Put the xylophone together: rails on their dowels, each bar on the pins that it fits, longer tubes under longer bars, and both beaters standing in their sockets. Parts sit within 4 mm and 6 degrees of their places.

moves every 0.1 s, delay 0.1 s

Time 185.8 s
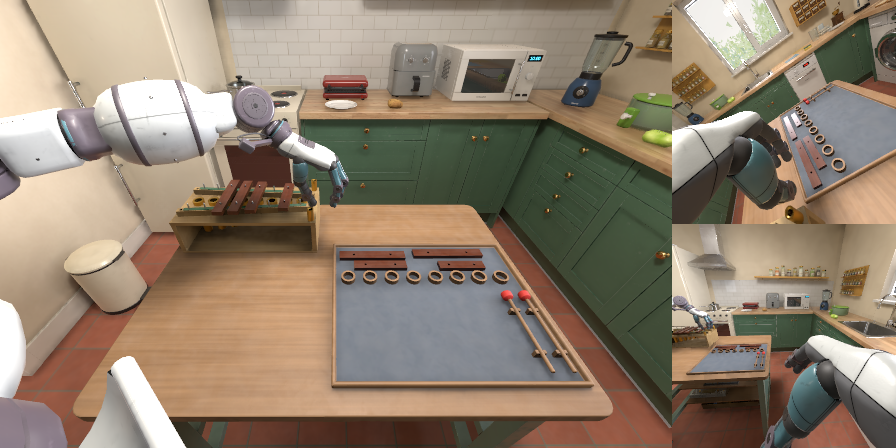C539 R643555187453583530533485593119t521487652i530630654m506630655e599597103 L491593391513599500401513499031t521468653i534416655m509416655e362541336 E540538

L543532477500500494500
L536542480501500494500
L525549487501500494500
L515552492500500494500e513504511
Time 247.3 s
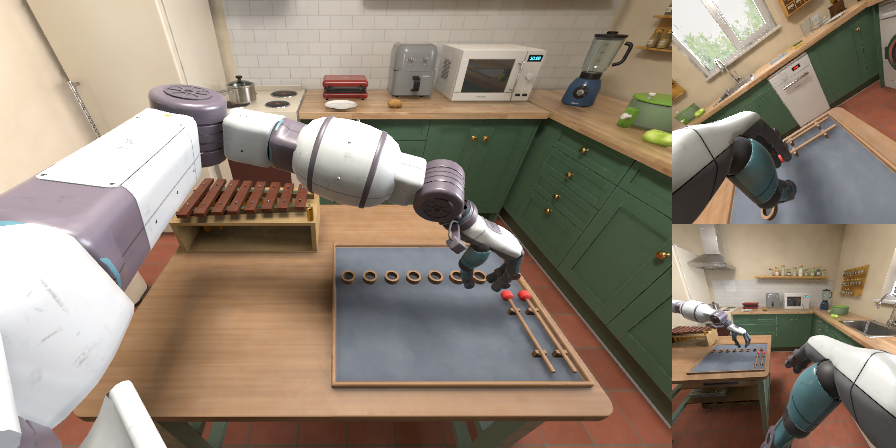C539 R643555187453583530533485593119t521487652i530630654m506630655e599597103 L578614344510600499400510499031t521468653i534416655m509416655e434540369 E540538

L551520481501500498500e554517499
L546523484e547519497
L533526488500500498500e536519496
L518523493
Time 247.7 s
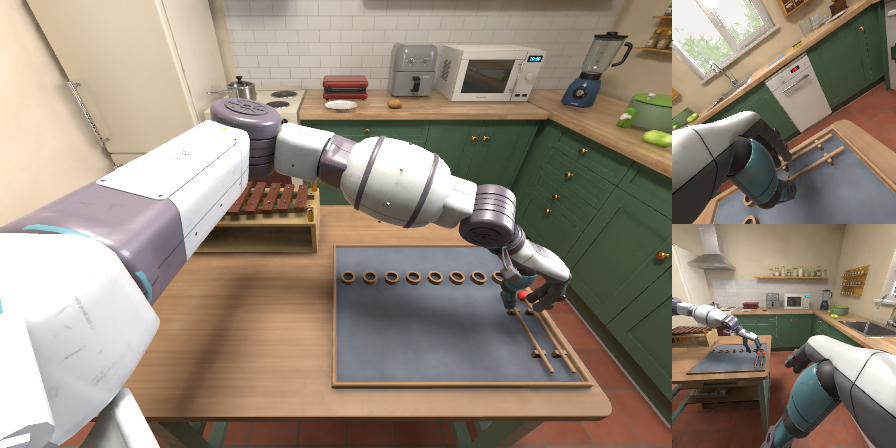C539 R643556187453583530533485593119t521487652i530630654m506630655e599597103 L599624336511599499401511500031t521468653i534416655m509416655e460547368 E540538

L506515498
L500509500
L500504499
hold
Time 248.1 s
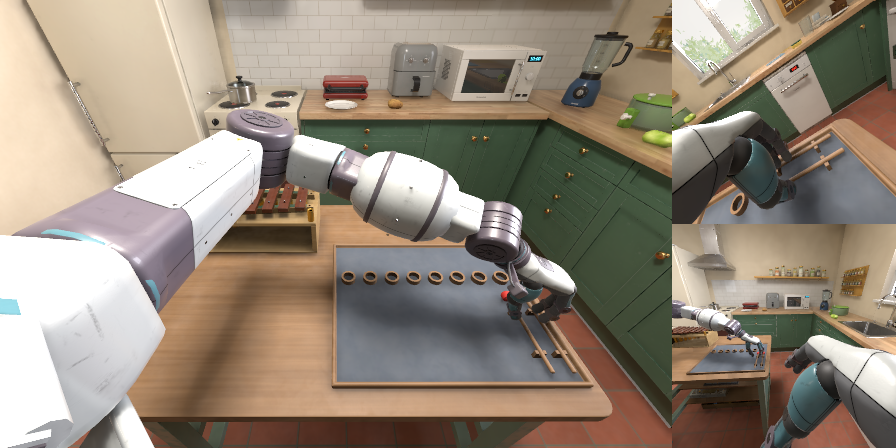C539 R643555187453583530533485593119t521487652i530630654m506630655e599597103 L601628335512599500401512500031t521468653i534416655m509416655e462550368 E540538

hold
L500500500
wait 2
L500509500t500496500i500504500m500505500
L500517499t500494500i500506500m500506500
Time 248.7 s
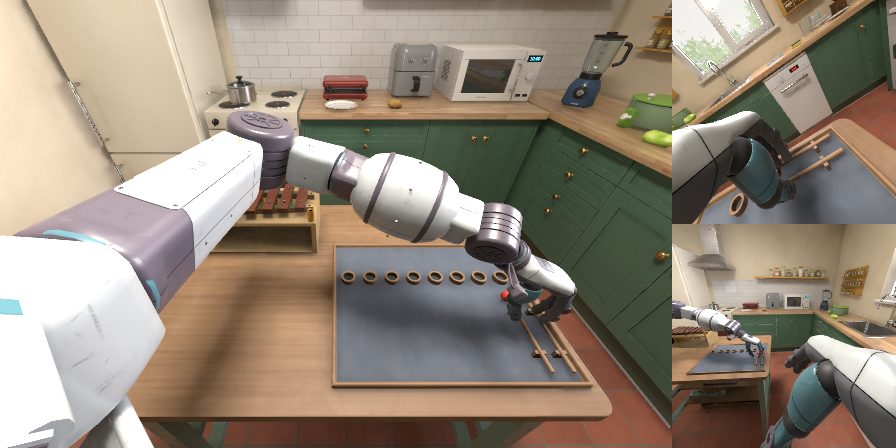C539 R643555187453583530533485593119t521487652i530630654m506630655e599598103 L601628335512599500401512500030t521468653i534416655m509416655e462551368 E540538

L500520499i500506500m500506500
L501515500t500498499i500502499m500502499
L501509500t500495499i500503499m500504499
L500503499t500501500i500501500m500501500
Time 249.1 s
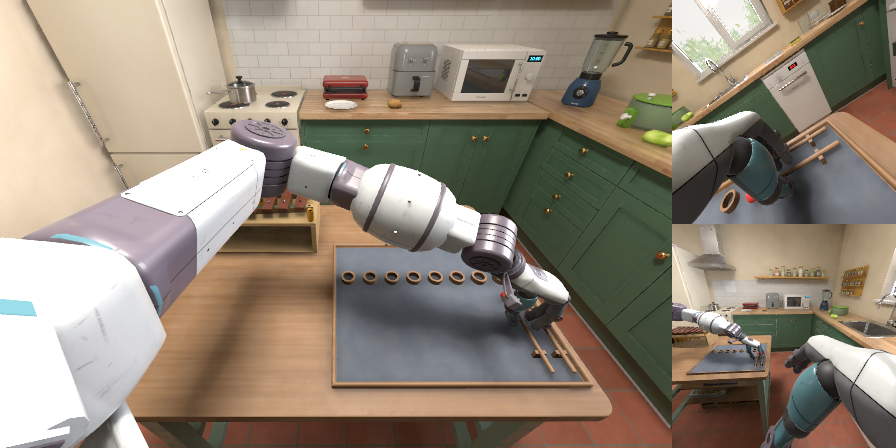C539 R643555187453583530533485593119t521487652i530630654m506630655e599597103 L601635335512599500401512500019t522462653i534423655m509423655e462555367 E540538

Lt500498500i500502500m500502500
Lt500495499i499503500m500503499
Lt500499500i500501500m500502500
Lt500498500i500503500m500504500
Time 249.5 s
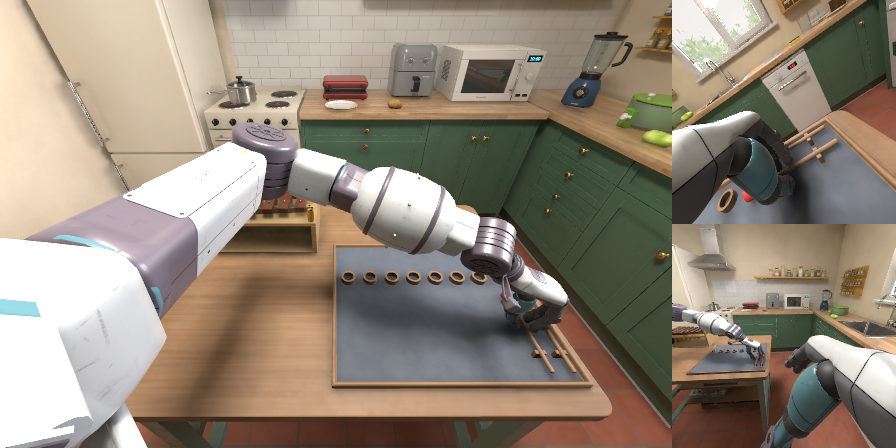C539 R643555187453583530533485593119t521487652i530630654m506630655e599598103 L601636335512599500401512500011t522458652i533425654m509426654e462555367 E540538

Lt500498501i500504500m500504500
Li500504500m500505500
Lt500496500i500504500m500505500
Lt500495500i500504500m500499500
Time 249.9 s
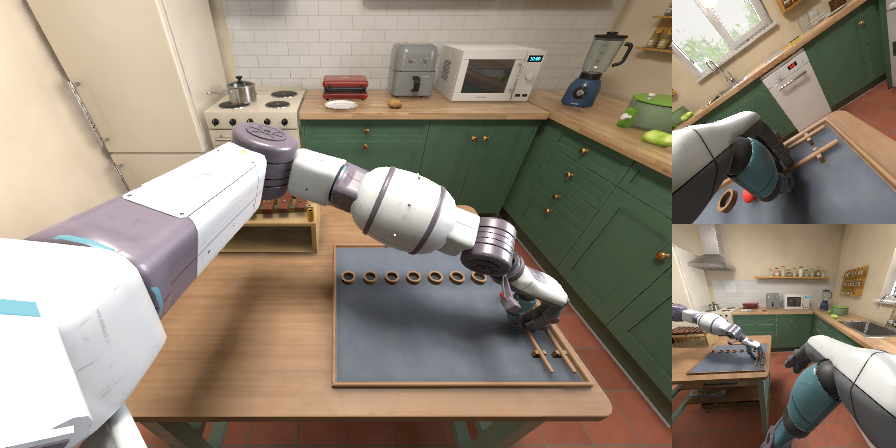C539 R643555187453583530533485593119t521487652i530630654m506630655e599598103 L601636335512599500401512500007t522457653i533429654m509430655e462555367 E540538

Lt499500500i500505500
L500500500t500495498i500501499m500504498
L500498501t501490497i499504498m500507498
L500491501t501485495i498506497m499508497e501490501
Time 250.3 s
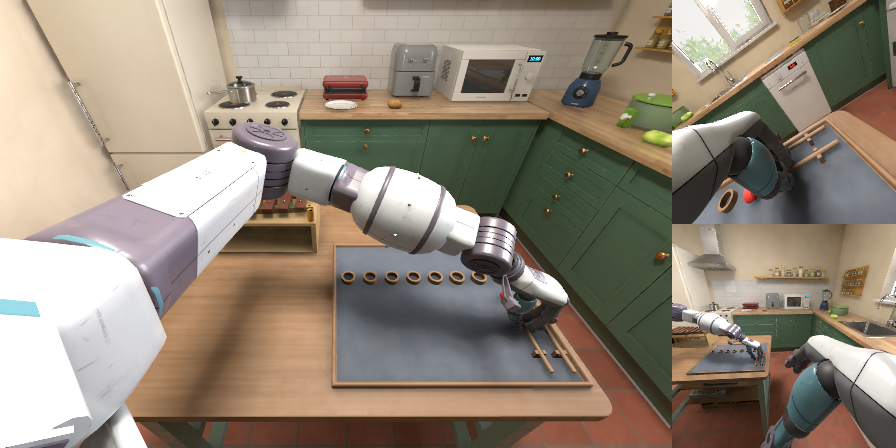C539 R643555187453583530533485593119t521487652i530630654m506630655e599598103 L602635335512599500401512500004t522455653i534431655m509431654e462555367 E540538

L499482502
L493477506501500500500i499507498m499508497
L485475512503499501500
L473475520507498502500
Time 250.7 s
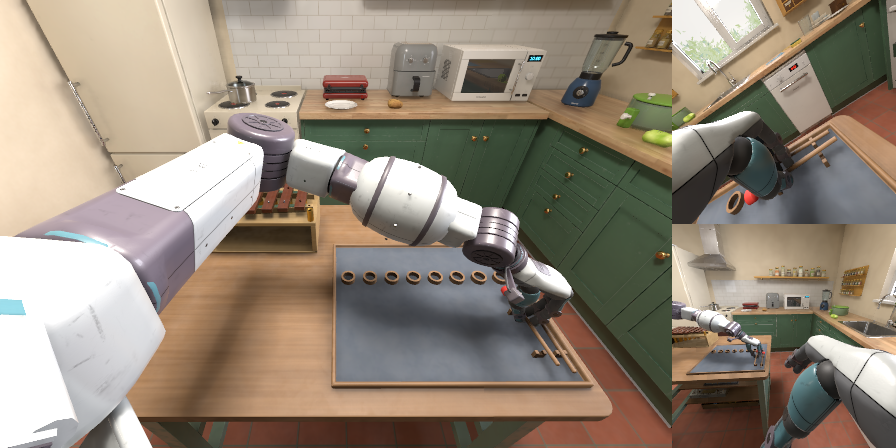C539 R643555187453583530533485593119t521487652i530630654m506630655e599597103 L600629336512599501401512500002t521454653i533431654m509431654e461551368 E540538

L465475525512497503500e470477503
L460476529515497504500e467476502
L460476531516496505500e467478501
L460479532516496505500e467482500
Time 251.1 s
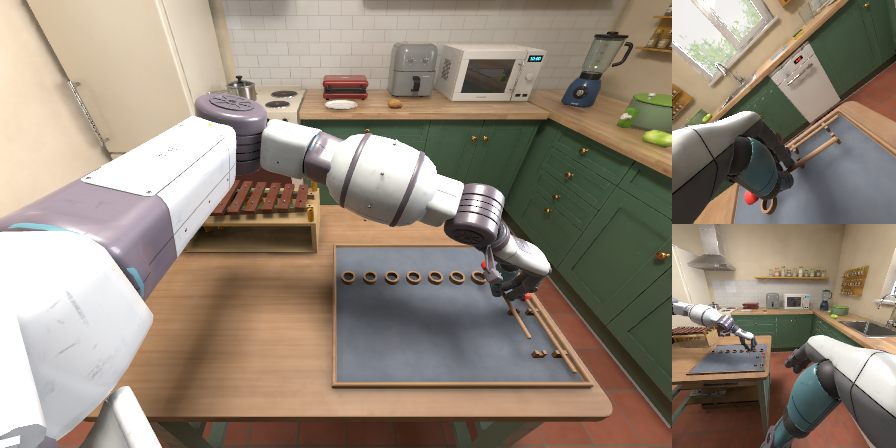C539 R643555187453583530533485593119t521487652i530630654m506630655e599598103 L585618348508598518400509497002t521454653i534431655m509432655e445541369 E540538

L461481532516496505500e468484499
L460483533516496505500e470486497
L460482533516496505500e469487496
L458483533516496505500e468489495
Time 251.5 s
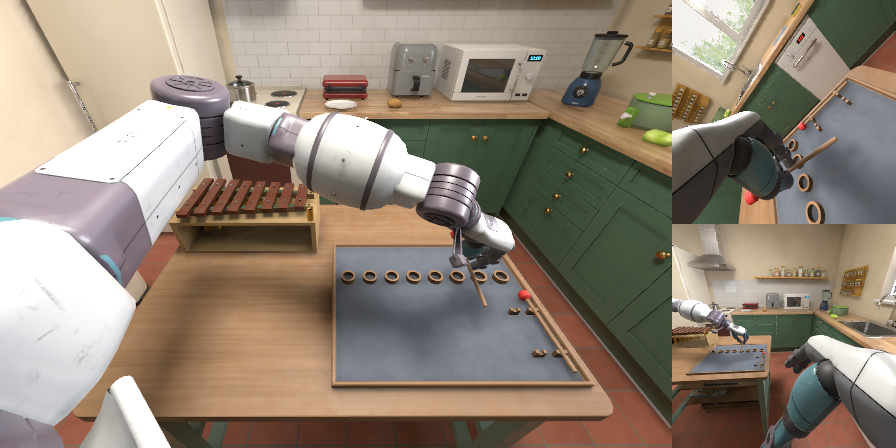C539 R643556187453583530533484593119t521487652i530630654m506630655e599597103 L569610362501592540400504493002t521454653i534431655m509432655e431535368 E540538

L458484533516496505500e466492495
L459483534516496504500e468494493
L461483533517496504500e469496493
L461480533517496504500e468493492
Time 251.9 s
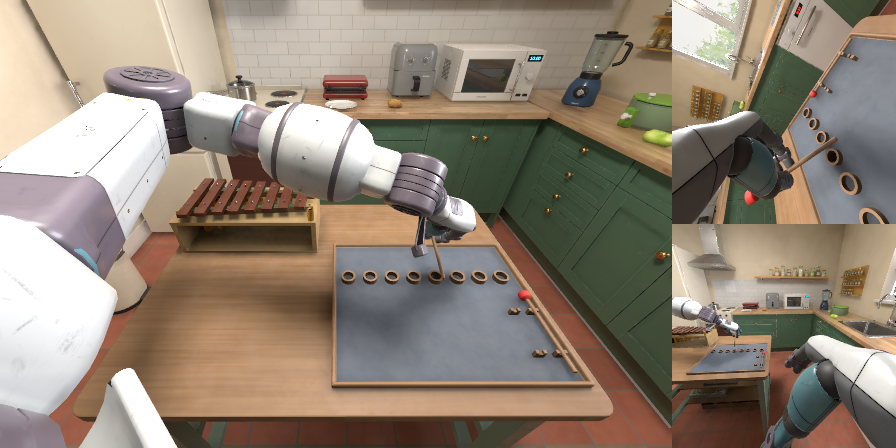C539 R643556187453583530533484593119t521487652i530630654m506630655e599598103 L551603377494580559401501488002t521454653i534431655m509432655e417533365 E540538

L458488531516496505500
L459481533516495505500
L459484533516495505500e469501490
L460484534516496504500e469501488
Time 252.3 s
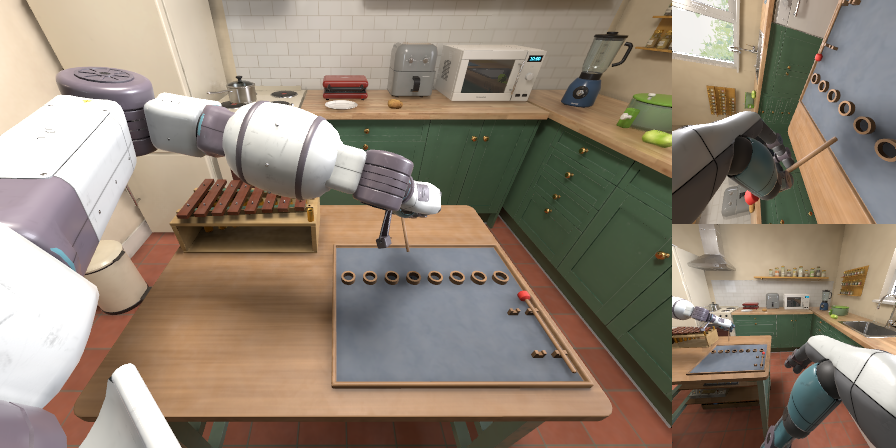C539 R643555187453583530533485593119t521487652i530630654m506630655e599598103 L536596389487567573401499483002t521454653i534431655m509432655e407533362 E540538

L460484534516496504500e469504487
L459485534516496504500e470506486
L459486534517496505500t502486496e471507486
L459485535517496505500e471508485
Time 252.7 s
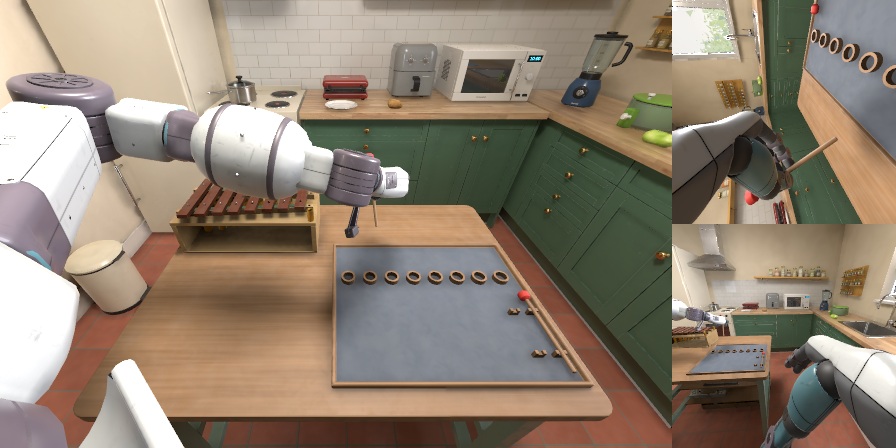C539 R643555187453583530533485593119t521487652i530630654m506630655e599597103 L519588403479548585403498478002t521454653i534431655m509432655e394534357 E540538

L460485535516496504500e473508485
L460484534516496504500
L460484534516496504500
L460485535516496504500
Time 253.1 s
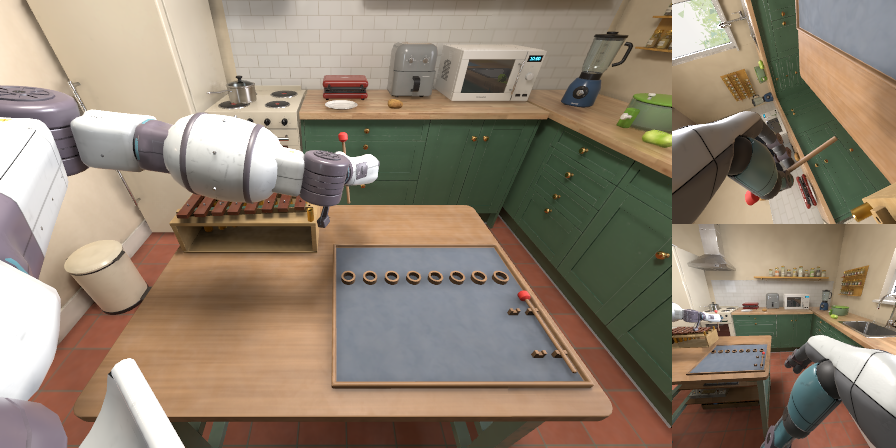C539 R643555187453583530533485593119t521487652i530630654m506630655e599597103 L502581418472526592404498472002t522454653i534431655m509432655e382537350 E540538

L460487535516496504500
L463492532514497503500
L468497527510498502500
L480503517506499501500
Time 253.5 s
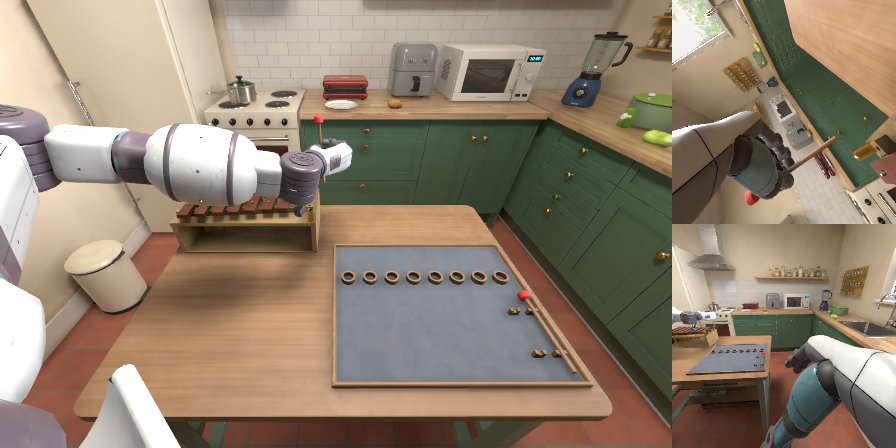C539 R643555187453583530533485593119t521487652i530630654m506630655e599597103 L484574433466503594406500466002t522454653i534431655m509432655e371542343 E540538

L492507508
L499507502
L500504500
L500502500
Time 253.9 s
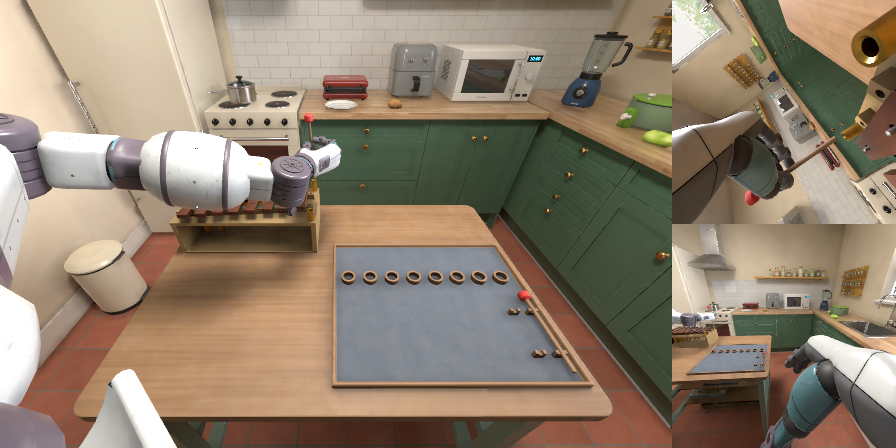C539 R643555187453583530533485593119t521487652i530630654m506630655e599597103 L480576437465500594406501465002t522454653i534431655m509432655e370542342 E540538

L500501500
hold
hold
hold
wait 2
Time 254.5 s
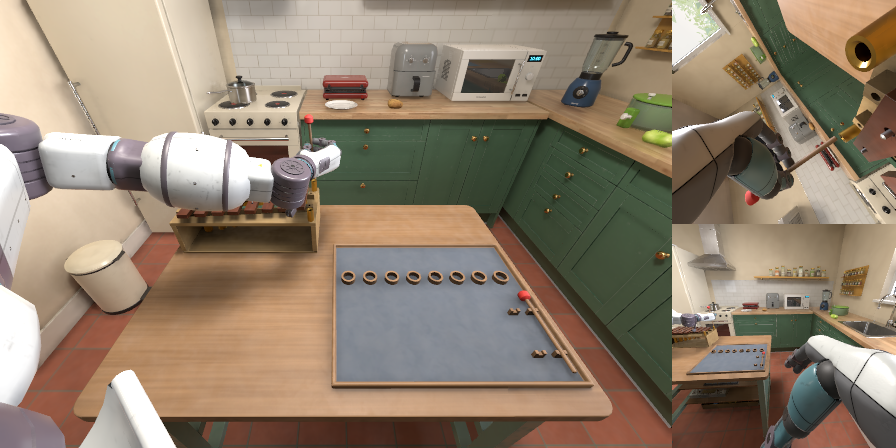C539 R643555187453583530533485593119t521487652i530630654m506630655e599597103 L480577437465500594406501465002t522454653i534431655m509432655e370542343 E540538

L500501500500500501500e502496502
L500502500501500502500
L500503500502500502500
L500504500502500502500
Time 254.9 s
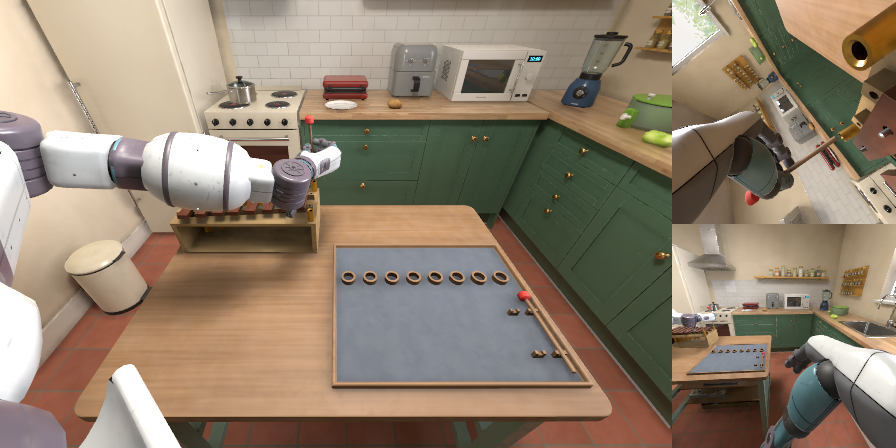C539 R643556187453583530533485593119t521487652i530630654m506630655e599598103 L480578437466498594406499466002t522454653i534431655m509432655e371542343 E540538

L501502500502500502500
L500502500501500503500
L500504500501500502500
L500507500
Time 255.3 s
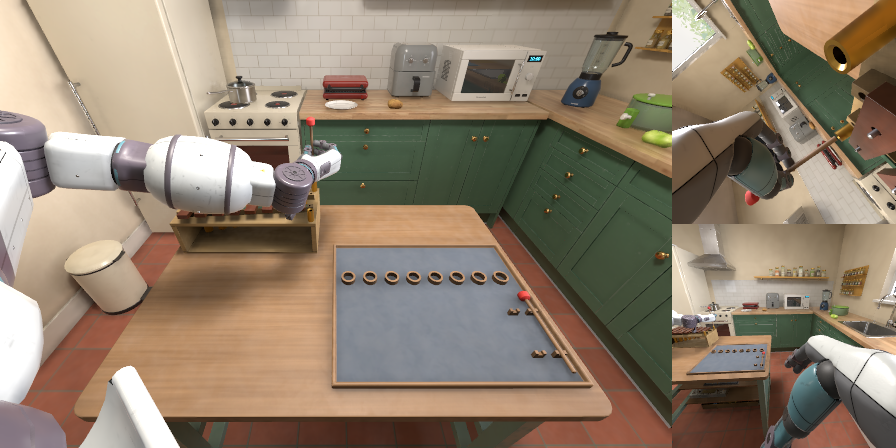C539 R643556187453583530533485593119t521487652i530630654m506630655e599598103 L481579437466495594406497466002t522454653i534431655m509432655e372542344 E540538

L500515500
L499522501
L500523500
L500518500
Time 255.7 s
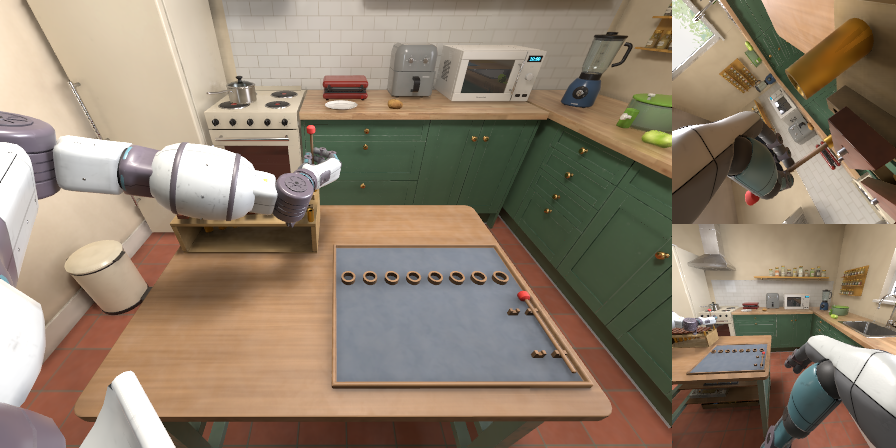C539 R643556187453583530533485593119t521487652i530630654m506630655e599598103 L480586437466495594406497465002t522454653i534431655m509432655e373543345 E540538

L501510499
hold
hold
hold
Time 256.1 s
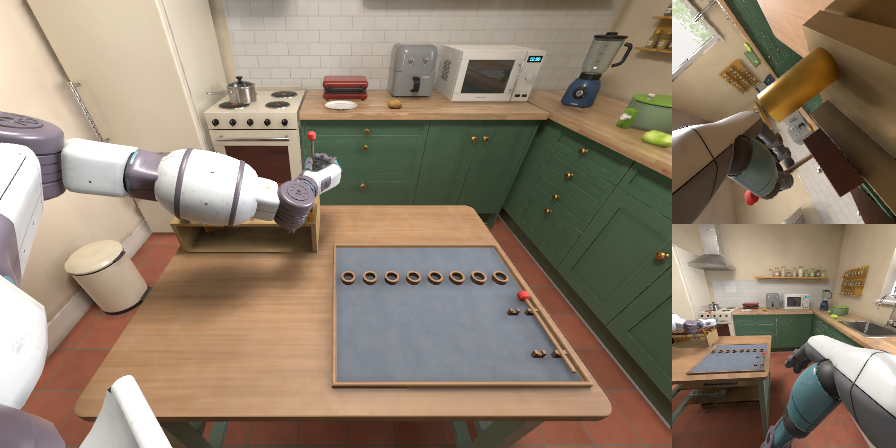C539 R643556187453583530533485593119t521487652i530630654m506630655e599598103 L481588437466494594406497466002t521455653i534431655m509432655e374544346 E540538

L500501501500500500500
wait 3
Lt503488496
Lt501495499i499503499m500503499
Lt499500500i500499500m500499500
Lt500501500
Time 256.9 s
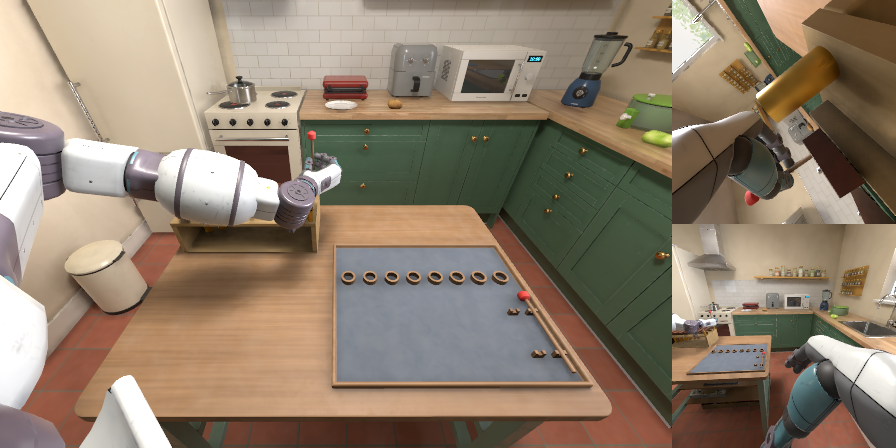C539 R643556187453583530533485593119t521487652i530630654m506630655e599598103 L481588437466494594406497466004t521456654i534431655m509431655e374544346 E540538

Li500499500m500499500
Lt501500500i500499500m500499500
Lt500502500i500497500m500497500
Lt500506500i500494500m500493500
Lt500505500
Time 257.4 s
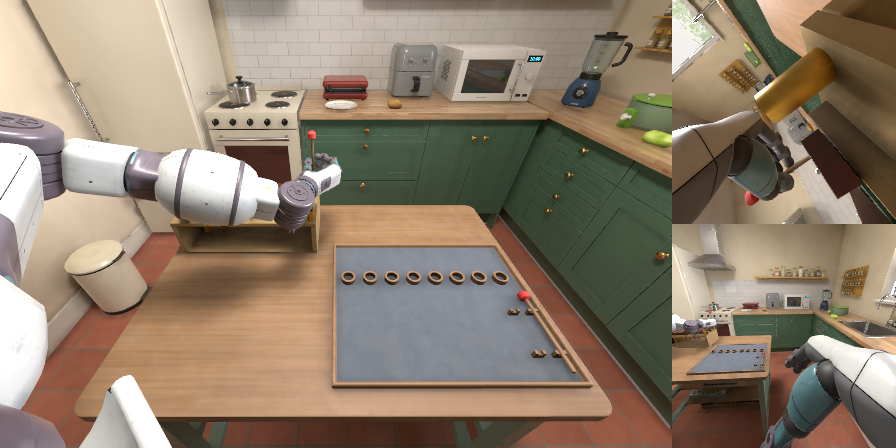C539 R643556187453583530533485593119t521487652i530630654m506630655e599598103 L481588437466494594406497466011t521459654i534427655m509427655e374544346 E540538

Lt500502500
hold
hold
hold
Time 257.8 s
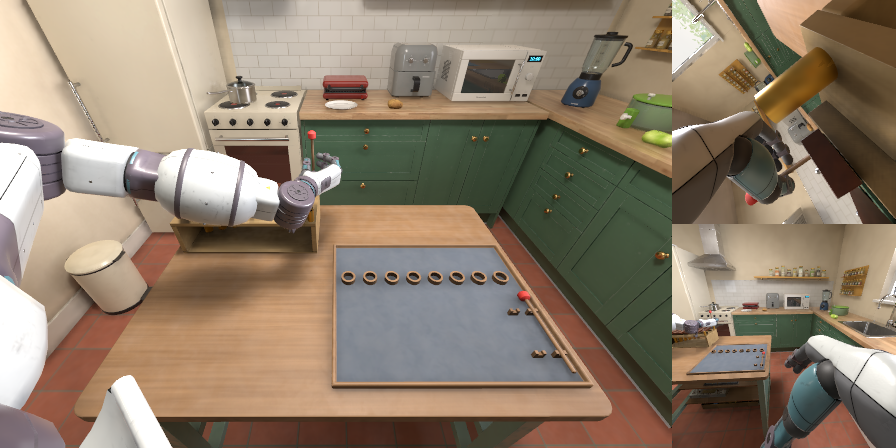C539 R643556187453583530533485593119t521487652i530630654m506630655e599598103 L481588437466494594406497466017t521461654i534424655m509423655e374544346 E540538

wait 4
L501500500499500500500
hold
hold
hold
L502498492
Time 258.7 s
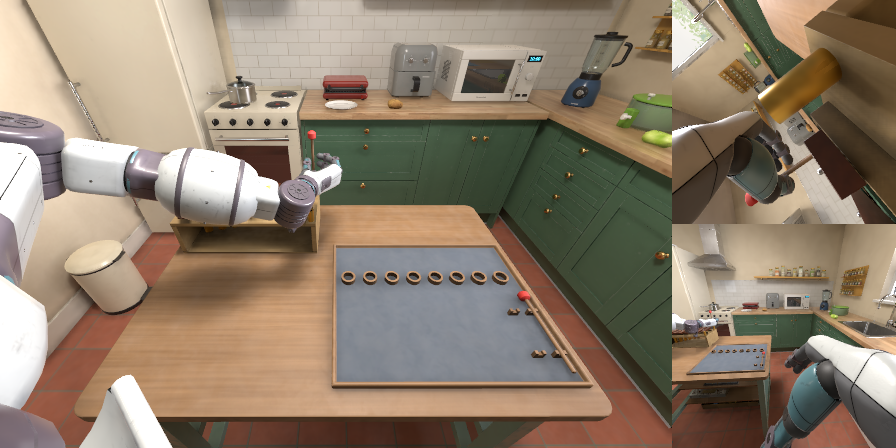C539 R643556187453583530533485593119t521487652i530630654m506630655e599598103 L481589437466495594406497466017t521461654i534424655m509423655e374544346 E540538

L505497483
L511496476
L518498474499500500500
L529503471493501498500
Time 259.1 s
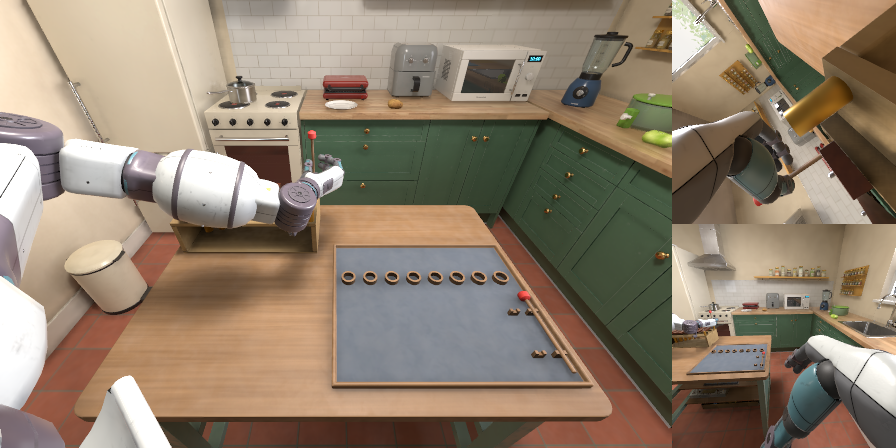C539 R643556187453583530533485593119t521487652i530630654m506630655e599598103 L484587430466495594406497466017t521461654i534424655m509423655e376544347 E540538

L536508468488503497500e521494514
L541509465485504496500
L542508465484504495500
L543509466483503495500
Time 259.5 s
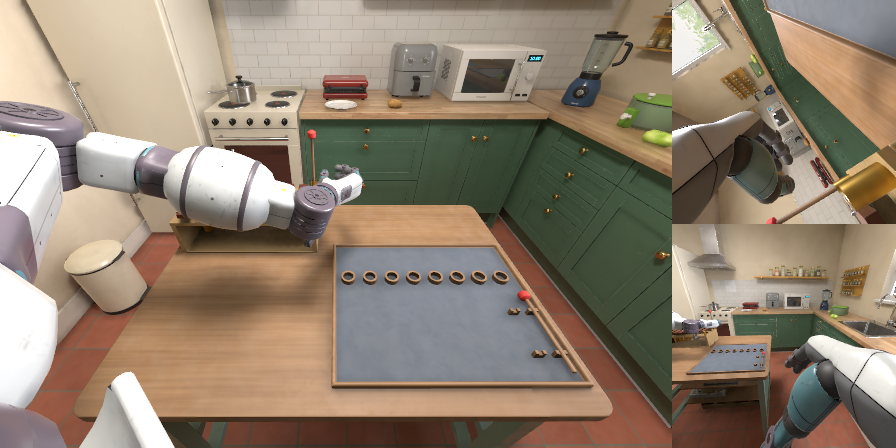C539 R643555187453583530533485593119t521487652i530630654m506630655e599597103 L499591416470512595404496471017t521461654i534424655m509423655e384541352 E540538

L544510468483503495500e530494517
L544510470484504495500e531491516
L544509470484504495500e532491515
L544509468484504495500e533494514
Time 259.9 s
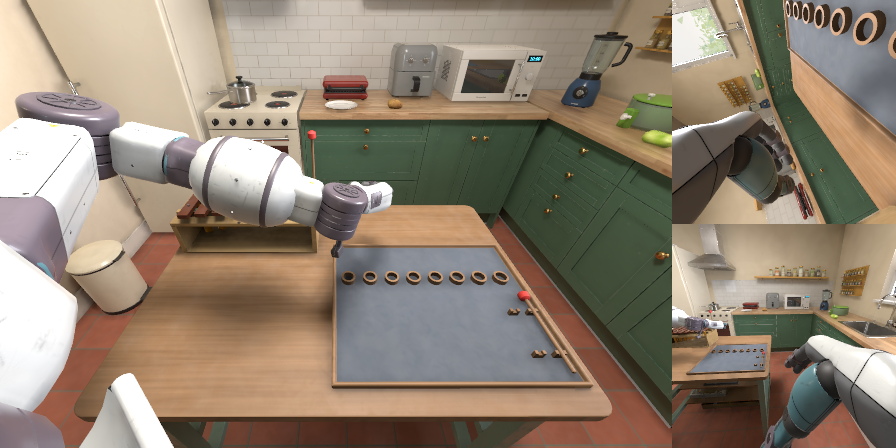C539 R643556187453583530533485593119t521487652i530630654m506630655e599598103 L517596403477536591403497476017t521461654i534424655m509423655e398539359 E540538

L545509467483504495500e535496513
L544510468483505495500e533496511
L543510470484505495500e533496510
L542510470484504495500e533498509
